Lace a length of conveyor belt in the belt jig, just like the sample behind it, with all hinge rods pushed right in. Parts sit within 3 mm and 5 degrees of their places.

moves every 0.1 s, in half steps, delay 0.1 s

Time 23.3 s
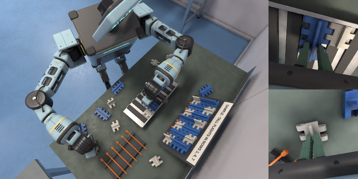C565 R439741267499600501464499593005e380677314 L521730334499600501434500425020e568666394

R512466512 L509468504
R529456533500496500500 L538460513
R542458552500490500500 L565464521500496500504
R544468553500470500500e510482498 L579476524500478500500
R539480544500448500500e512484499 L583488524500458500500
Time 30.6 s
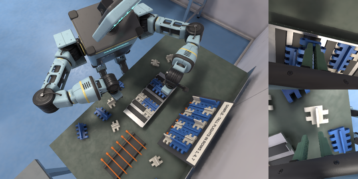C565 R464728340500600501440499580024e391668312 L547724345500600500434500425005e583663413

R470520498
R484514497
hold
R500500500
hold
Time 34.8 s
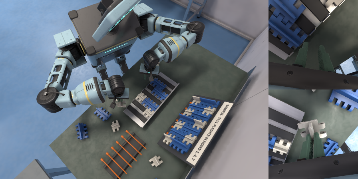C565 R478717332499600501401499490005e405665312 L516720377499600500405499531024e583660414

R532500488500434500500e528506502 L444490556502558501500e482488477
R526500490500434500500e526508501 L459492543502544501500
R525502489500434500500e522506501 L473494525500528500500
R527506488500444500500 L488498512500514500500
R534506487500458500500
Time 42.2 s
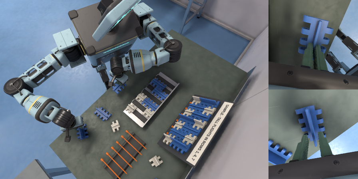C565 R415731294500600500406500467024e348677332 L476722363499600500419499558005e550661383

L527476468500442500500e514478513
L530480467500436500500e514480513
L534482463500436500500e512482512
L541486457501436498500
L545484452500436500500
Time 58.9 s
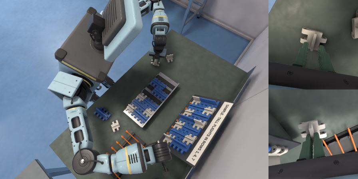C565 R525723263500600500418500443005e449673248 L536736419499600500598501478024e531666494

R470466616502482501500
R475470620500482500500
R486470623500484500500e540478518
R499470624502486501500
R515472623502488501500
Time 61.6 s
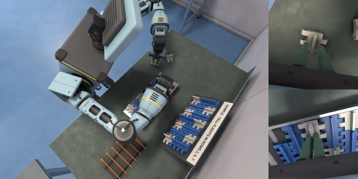C565 R535724338498600501435499424005e489671277 L536738419499600500598501478024e531667494

R500510500 L500508500
R500508500 L500506500
R500508500 L500506500
R500510500 L500506500
R500508500 L500504500
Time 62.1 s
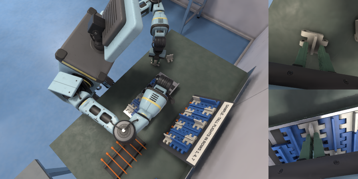C565 R535726338498600501435499424005e489673277 L536740419499600500598501478024e531668494

L501504498
hold
hold
R500502500500500500515 L499500502500498500476
hold
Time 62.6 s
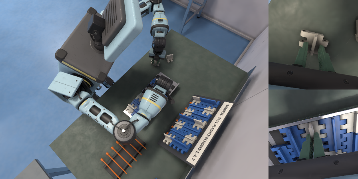C565 R535727338498600501435500424005e489673277 L536740419499600500598501479024e531668494

hold
hold
hold
hold
R500480500 L503482497
R500460496 L507462494e497478497
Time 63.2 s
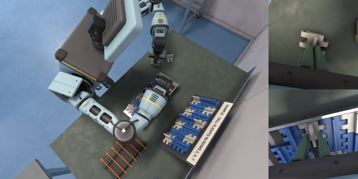C565 R535727338498600501435499424020e489672277 L536740419499600500598501479005e531668494

R498442471 L520446480500504500500e506468487
R495438443500502500504 L531446470500510500500e513472475
R494456430500518500500 L532460468500532500500e516480470
R495484428500536500500 L528476473500552500500e514486473
R494500412500550500500 L529484476500562500500
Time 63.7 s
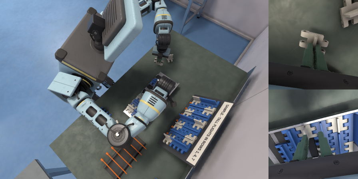C565 R534714327499600501428500430024e481667269 L542728413499600500593501463005e534661488

R493508389500556500500 L532486473500566500500
R492516371500556500500e433506444 L535490465498568499500
R493518365500556500500e434502451 L540490461499568497500
R493518365497556501500 L540490459501566498500
R491518364497554501500 L539490456500566500500
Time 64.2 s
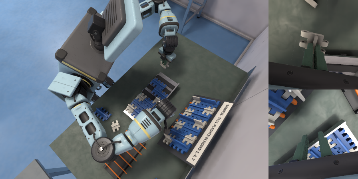C565 R532717295499600501403499475024e464669255 L552725405500600500555500416005e539661479

R490518366500552500500 L534490454500568500500e518496455
R490516366500554500500 L528490451498568499500e516490450
R491518364498554499500 L523488444501566498500e516492444
R493518365498554499500 L517486433501564498500
R492518367498554499500 L501484410500564500500
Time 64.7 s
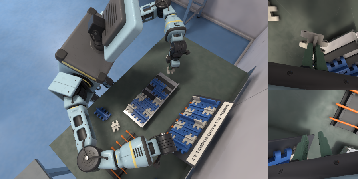C565 R530722258499600501403499525024e453672249 L560722391500600500496500400005e544659464

R493518370498554499500 L485484392500566500500
R493516383498558499500 L474486392498566499500
R494516401500558500500 L468492405498562499500e502494413
R496516415498544499500 L470502421500546500500
R497518424498526499500 L476514437500530500500
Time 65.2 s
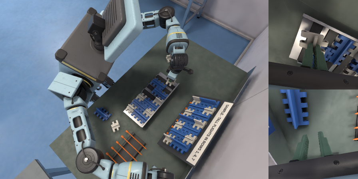C565 R528726227499600501428499570024e455674250 L555719365500600500441500419005e546659439

R498524442 L485528460
R501522463 L494530480498504499500
R503514484 L499520493
hold
hold
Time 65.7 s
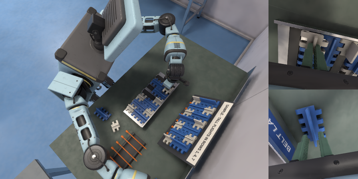C565 R527731216499600501434499575024e460676252 L552724357500600500434499425005e546662433

hold
L499502502
R500504500500502500500 L497504503
R500506500 L496508505
R498506499 L497508503
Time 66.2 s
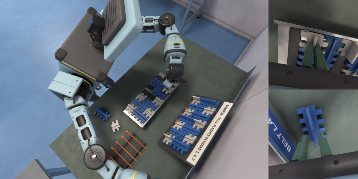C565 R527732216499600500434499575024e460676252 L551725358500600500434499425005e546663434

L500508500
R500504500 L501508498
R502508501 L500510500
R500512500 L500510500
R500512500 L500508500
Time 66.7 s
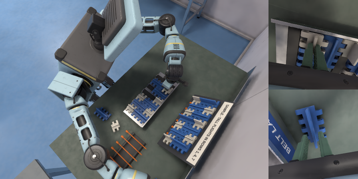C565 R527733215500600500434500575024e460677252 L551728358500600500434499425005e546664434

R500510500 L500508500
R500510500 L500508500
R500510500 L500510500
R500510500 L500510500
R500508500
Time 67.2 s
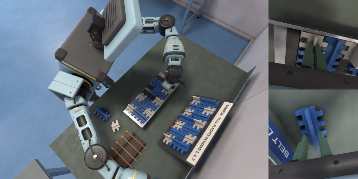C565 R527736215499600500434499575024e460678252 L551730358500600500434499425005e546665434

L500502500
L500502500
R500500500499500502476 L500502500500500500515
hold
hold
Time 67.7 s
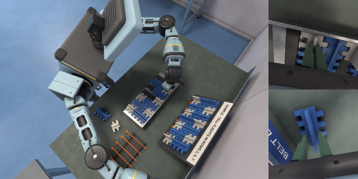C565 R527737216499600500434499575010e460678253 L551731358500600500434500425012e546665434

hold
hold
hold
R499482502 L500482504
R499460508 L499464513
R497434531 L497456540500496500500
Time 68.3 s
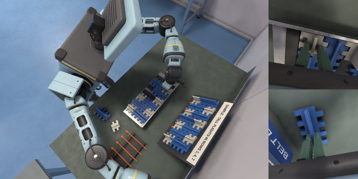C565 R527735216499600500434499575005e459677252 L552728358500600500434499425020e546664435

R493420560500496500500 L498460569500490500504
R490428590500482500500 L497470589500470500500
R489448611500470500500e456476485 L497478599502450501500e488476595
R488470624502466501500 L496486612502444501500e483478606
R488480630502468501500 L496488625500446500500
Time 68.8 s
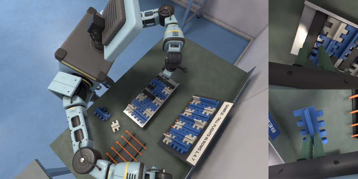C565 R525718237499600499423500564005e448670248 L551720379500600500456500410024e545658459

R491484632502472501500 L496490632500448500500
R495486634502474501500 L496490636502448501500
R501486634502474501500 L497488634502450501500
R509486631502472501500 L495490634501452503500e431512616
R518486631502462501500e558484526 L496490627501454503500
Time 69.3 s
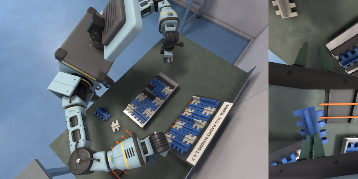C565 R524714272499600500410500543005e452669249 L549717415500600500503500400024e531660493

R524486631500450500500 L496490617502456501500
R535484627501448498500 L499492585500468500500
R538490625502450501500 L499498552502480501500
R543484624502452501500 L500496524
R541486624500454500500e584482573
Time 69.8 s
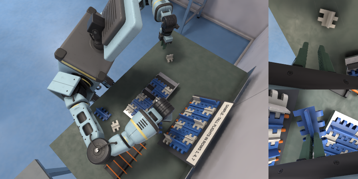C565 R532710307499600500400499500005e474665262 L548715438500600500532500405024e518665508

R543486624500454500500e579484579 L500500500500500500500
R543486624500454500500e576486589 L500500500
R542484626501452498500e569488595
R542486622501452498500e562490600
R540490616501450498500e554492603
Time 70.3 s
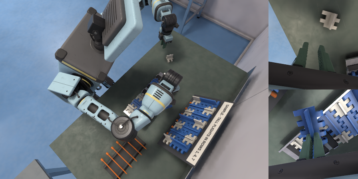C565 R543706341499600500410499457005e493661287 L548715438500600500532500405024e518665508

R538496611500446500500
R534506596500452500500
R528524580500464500500
R522548563501482498500
R519566550
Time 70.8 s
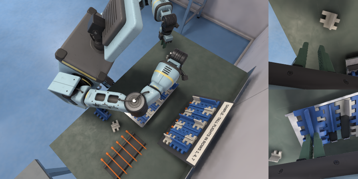C565 R552709367499600500435499424005e502664311 L548715438500600500532500405024e518665508

R511562529
R504548511
R502526501 L500500500
hold
hold
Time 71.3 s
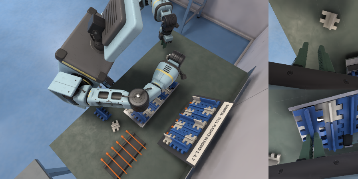C565 R554721373500600500435500424005e504669314 L548715438500600500532500405024e518665508

hold
R498500499
R498502499
R497506501500498500500
R499508502
R500508500
